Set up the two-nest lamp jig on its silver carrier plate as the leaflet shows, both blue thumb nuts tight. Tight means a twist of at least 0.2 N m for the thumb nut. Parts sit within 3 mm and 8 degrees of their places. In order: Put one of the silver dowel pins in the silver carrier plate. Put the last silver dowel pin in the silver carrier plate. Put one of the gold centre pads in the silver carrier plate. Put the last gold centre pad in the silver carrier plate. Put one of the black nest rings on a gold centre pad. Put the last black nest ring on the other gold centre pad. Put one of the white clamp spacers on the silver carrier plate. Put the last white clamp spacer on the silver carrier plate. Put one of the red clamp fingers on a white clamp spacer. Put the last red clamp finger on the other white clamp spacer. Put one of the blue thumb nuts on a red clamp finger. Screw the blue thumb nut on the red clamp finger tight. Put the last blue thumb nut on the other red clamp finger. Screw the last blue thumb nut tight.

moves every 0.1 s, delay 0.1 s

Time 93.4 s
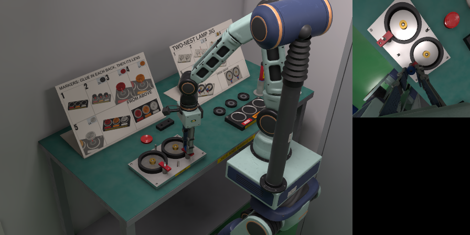C536 R514772574501600499487501599025e572637564

R500500499500517500500
R500500499500508500500
R500500499500507500500e499500493
R500500499500507500500e498500488
R500500499500506500500e497500488
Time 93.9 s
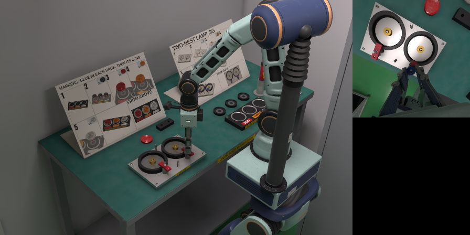C536 R514772574500600499510501600025e572637561

R500500499499506500500e497500489
R500500499500507500500e497501489
R500500499500507500500e497501489
R500500498499506500500e497501488
R500500498500506500500e496501487
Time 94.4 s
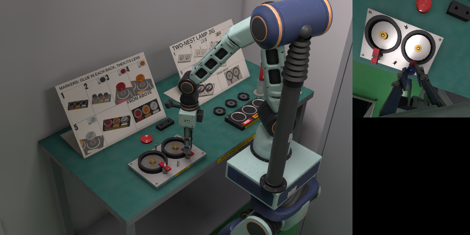C536 R514772574500600499523501597025e570637555

R500501498500507500500e496501488
R500501498499507500500e496502488
R500500499499506500500e497502488
R500500498500504500500
R500500498500504500500
